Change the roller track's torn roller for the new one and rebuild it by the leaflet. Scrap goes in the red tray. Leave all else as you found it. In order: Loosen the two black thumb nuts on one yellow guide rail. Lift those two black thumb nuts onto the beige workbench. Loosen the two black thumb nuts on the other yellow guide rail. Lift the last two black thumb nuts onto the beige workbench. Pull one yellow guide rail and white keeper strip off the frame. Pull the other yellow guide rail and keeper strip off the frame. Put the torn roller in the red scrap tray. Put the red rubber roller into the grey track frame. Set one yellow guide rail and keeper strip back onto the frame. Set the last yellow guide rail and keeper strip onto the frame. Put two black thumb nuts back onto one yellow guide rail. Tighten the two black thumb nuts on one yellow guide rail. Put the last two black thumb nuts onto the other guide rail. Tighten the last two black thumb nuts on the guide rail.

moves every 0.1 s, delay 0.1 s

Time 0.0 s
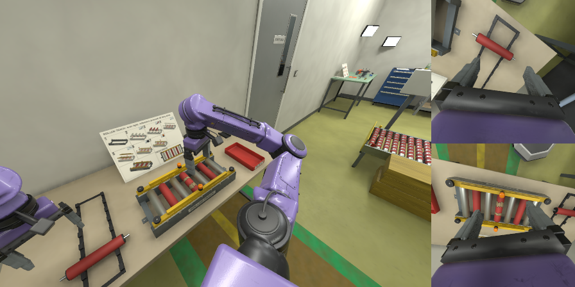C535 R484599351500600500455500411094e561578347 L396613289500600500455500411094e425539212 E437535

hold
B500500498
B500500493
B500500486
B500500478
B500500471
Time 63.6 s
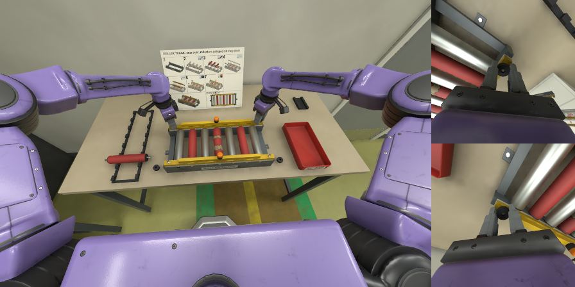C558 R551634365500600500436500423026e595548300 L449634356500600500443500582025e411544289 E496557

R500500500500434500500 L500500500500434500500
R500500500500434500500e510516500 L500500500500434500500e521485499
R500500500500434500500 L500500500500434500500
R500500500500434500500 L500500501500434500500
R500500500500434500500e507515500 L500500501500434500500
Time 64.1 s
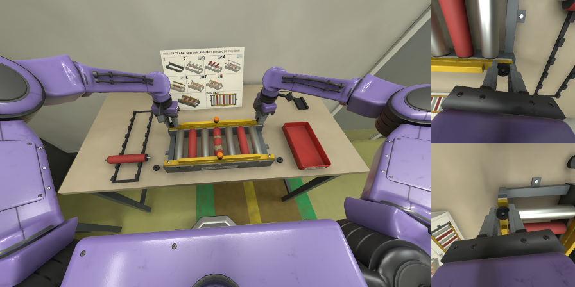C558 R551634365500600500530500405026e599556300 L449634356500600501400500495025e420537289 E496557

R500500500500434500500 L500500501500434500500
R500500500500434500500e506516500 L500500501500434500500e525491499
R500500500500434500500 L500500500500434500500
R500500500500434500500 L500500500500434500500
R500500500500434500500e504514500 L500500500500434500500
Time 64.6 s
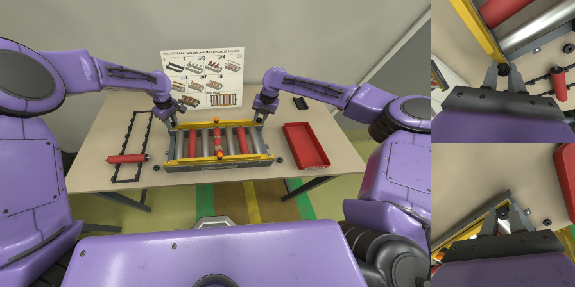C558 R551634364500600500599500484026e602563300 L449634356500600500460500408025e434532288 E496557

R500500500500434500500 L500500500500434500500
R499500500500434500500 L499500500500434500500
R499500500500434500500e502513500 L499500500500434500500e524499498
R499500500500437500500 L499500500500438500500
R499500500500456500500 L499500500500456500500
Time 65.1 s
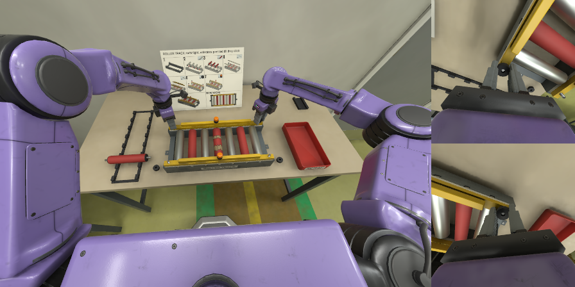C558 R551634364500600500573500568026e603567300 L449634356500600500547500412025e443531288 E496557

hold
R499500500500493500500
hold
hold
hold
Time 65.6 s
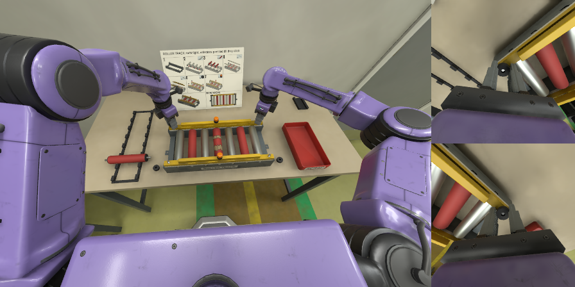C558 R551634365500600500550500586026e603569300 L449634356500600500570500429025e447531287 E496557

hold
R499500500500500500510 L499500500500500500510
R499500500500500500509
hold
R501500500 L501499500
R501500500500512500500 L502499500500512500500
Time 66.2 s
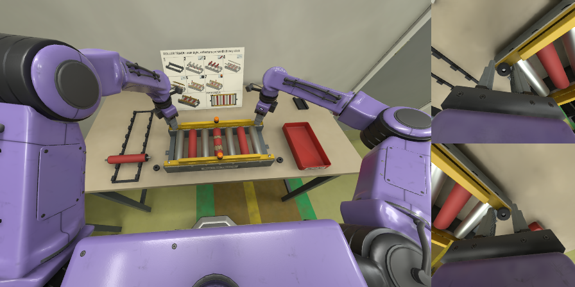C558 R551634365500600500550500586035e604569300 L449634356500600500570500429035e447531287 E496557

R501500500500534500500 L501500500500533501500
R500499500500553500500e499493500 L500500500500553500500
R500499500500563500500 L500500500500563500500
R499500499500566500500 L499500500500566500500e471502502
R500500499500566500500 L500500500500566500500
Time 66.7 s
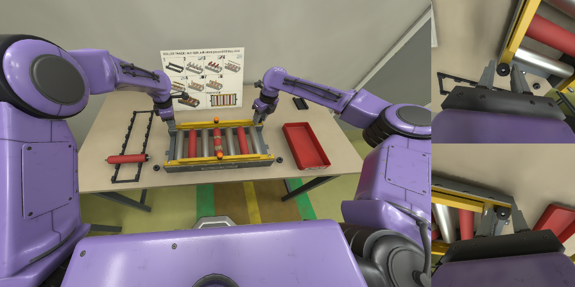C558 R551635365500600500591500541035e603567300 L449634356500600500516500401035e442531288 E496557

R500500500500566500500 L500500500500566500500
R501499500500566499500e496487500 L500499500500566500500
R500499500500566500500 L500500500500566500500
R500499500500566500500 L500500500500565500500
R500500500500566500500e494486500 L500500500500565500500e472512502
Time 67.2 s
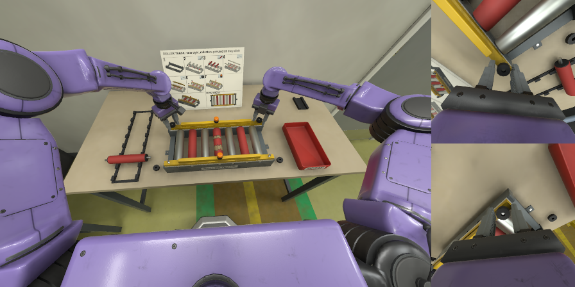C558 R551634364500600500583500445035e602561300 L449634356500600500425500434035e430533288 E496557

R500500500500566500500 L500500500500566500500
R500500500500566500500e494487500 L500500499500566500500
R500499500500566500500 L499500500500566500500
R500499500500566500500 L500500500500566500500
R500500500500566500500e490485500 L500500500500566500500e478518502
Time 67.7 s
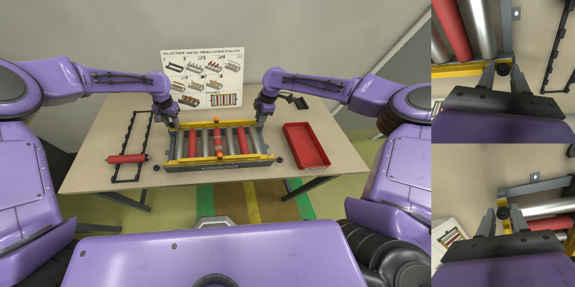C558 R551634364500600500498500400035e599555300 L449634356500600500404500528035e418538289 E496557

R500500500500566500500 L500500500500566500500
R500500500500566500500e489485500 L500500500500565500500
R500499500500566500500 L500500500500565500500
R500499499499566500500e487484500 L500500499500566500500e483519501
R500499499500566500500 L500500499500566500500
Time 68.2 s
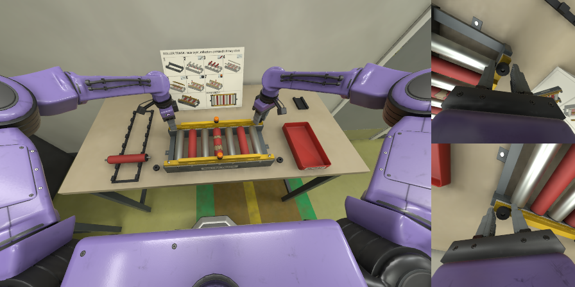C558 R551634365500600500414500449035e594548300 L449634356500600500472500596035e410545290 E496557

R500500500500566500500e485485499 L500500500500566500500
R500500500500566500500 L500500500500566500500
R500500500500566500500 L500500500500566500500
R500499500500566500500e481484499 L500500500500566500500e489518500
R500499500500566500500 L500500500500566500500
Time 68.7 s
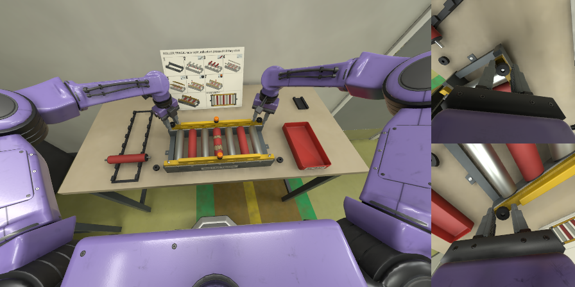C558 R551634364500600500411500545035e586540299 L449634356500600499567500574035e404553290 E496557

R500500500500566500500 L500500500500566499500
R500500500500566500500e477486498 L500500500500566499500
R500500500500566500500 L500500500500566500500
R500499500500566500500 L500500500501566500500e493516499
R500499500500566500500 L500500500501566500500
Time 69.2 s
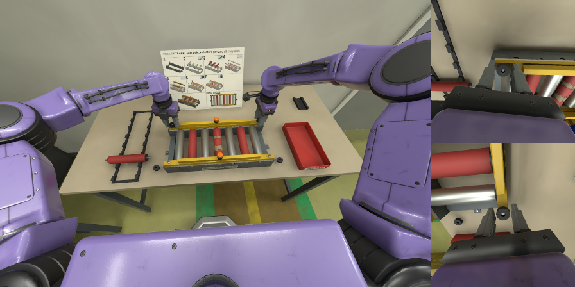C558 R551634364500600499491501600035e577534299 L449634356500600499599500483035e401560290 E496557

R500500500500566500500 L500500500500566499500e494517499
R500499500501554499500 L500500500500554500500
R500500500501532499500 L500500499500532500500
L500500500
L500500500500503500500
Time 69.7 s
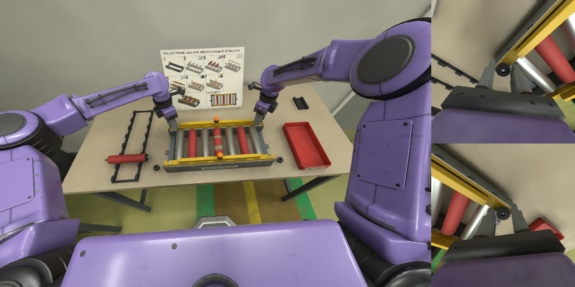C558 R551634365500600500564500577035e566530297 L449634356500600500558500419035e399566290 E496557

hold
hold
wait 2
R500500500500500500465 L500499500500500500465
hold
hold
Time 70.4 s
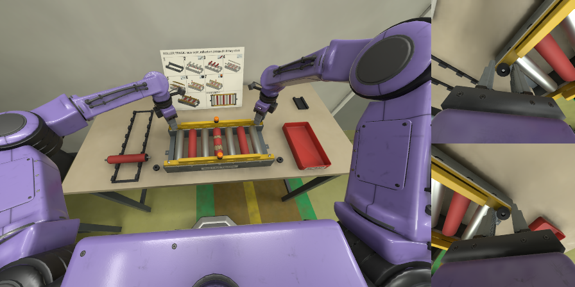C558 R551634365500600500564499577033e565530297 L449634356500600500557500418027e399566290 E496557

hold
R500500499500496500500 L500499500500496500500
R500500499500478500500 L500499500500477500500
R500500499499456500500 L500499500500456500500e502492500
R500500499499441500500 L500499500500441500500
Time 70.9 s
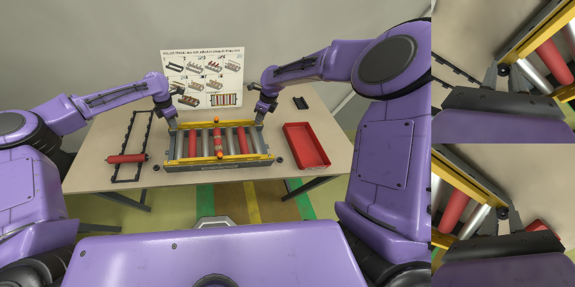C558 R551634364500600500553499585025e566530297 L449634356500600500569500427026e399565290 E496557

R500500499499435500500 L500499500500435500500
R500500499499434500500e528510502 L500499500500434500500e505485500
R500500500499434500500 L500499500500434500500
R500500500499434500500 L500499500500434500500
R500500500499434500500e526515502 L500499500500434500500e507485500
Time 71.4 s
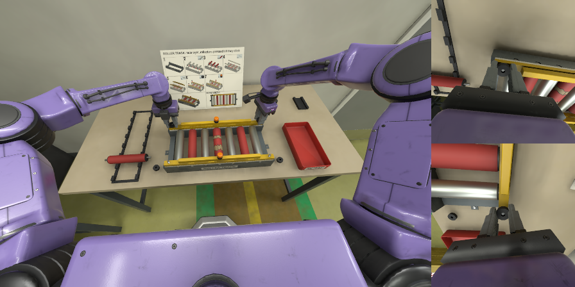C558 R551634365500600501459500591025e577534298 L449634356500600500599500516026e401560290 E496557

R500500500499434500500 L500499500500434500500
R500500500499434500500 L500499500500434500500
R500500500499434500500e521517502 L500499500500434500500e511483499
R500500500500434500500 L500499500500433500500
R500500500500434500500 L500499500500434500500
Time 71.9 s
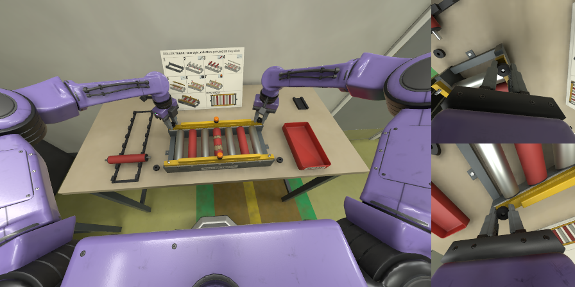C558 R551634364500600500400500503025e589542299 L449634356500600500529500596026e405551290 E496557

R500500500500434500500e516518501 L500499500500434500500e513483499
R500500500500434500500 L500499500500434500500
R500500500500434500500e515519501 L500499500500434500500
R500500500500434500500 L500499500500434500500
R500500500500434500500 L500499500500434500500e518484499
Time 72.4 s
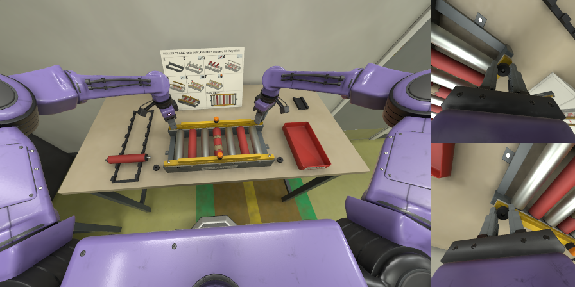C558 R551634364500600500436500423025e595548299 L449634356500600500443500582026e411544289 E496557

R500500500500434500500 L500499500500434500500
R499500500500434500500e510517500 L500499500500434500500
R499500500500434500500 L500499500500434500500
R499500500500434500500 L500499500500434500500e523486499
R499500500500434500500 L500499500500434500500
